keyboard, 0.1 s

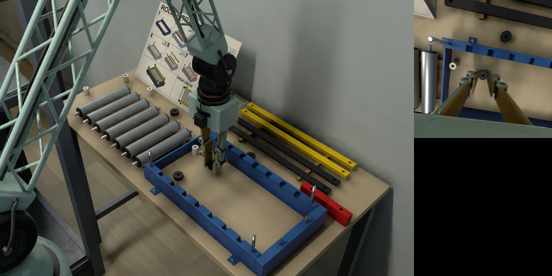R 20 951 999, 0 100 0, 72 0 -70, 29. Camera 990, 0 65 76, 100 0 0

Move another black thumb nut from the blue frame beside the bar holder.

> d7 r14 x9
